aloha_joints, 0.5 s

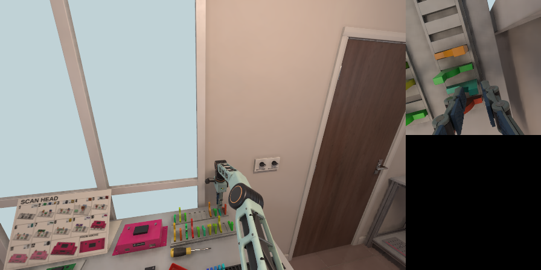R joints 20 77 36 33 -36 77 -91, 718 -130 71, 0 0 -100, 100 -1 0, 27. Torso joints 454. Base. Camera 12 117 758, 94 -18 -28, -19 -98 0
[0.354, 1.337, 0.635, 0.576, -0.632, 1.338, -1.580, 0.20, 0.454, 0.000, 0.000, 0.000]

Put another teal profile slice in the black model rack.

[0.354, 1.337, 0.635, 0.575, -0.632, 1.338, -1.580, 0.07, 0.454, 0.000, 0.000, 0.000]
